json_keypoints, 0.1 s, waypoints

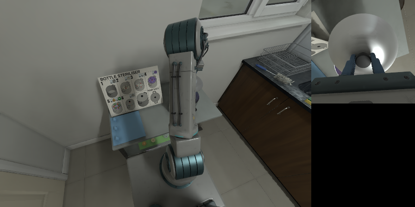R 518 -287 254, 0 0 -100, -33 -94 0, 35. Base. Head -18 52. Camera -6 127 781, 58 -19 -79, -31 -95 0
{"arm": {"points": [517.9, -286.4, 374.4, 527.3, -261.0, 254.3, 509.2, -312.7, 254.4]}, "base": [0.0, 0.0, 0.000], "head": [-0.316, 0.915]}

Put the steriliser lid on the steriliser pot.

{"arm": {"points": [507.3, -277.8, 374.5, 514.3, -258.4, 254.4, 500.0, -297.8, 254.5]}, "base": [-0.1, 0.0, 0.000], "head": [-0.329, 0.912]}
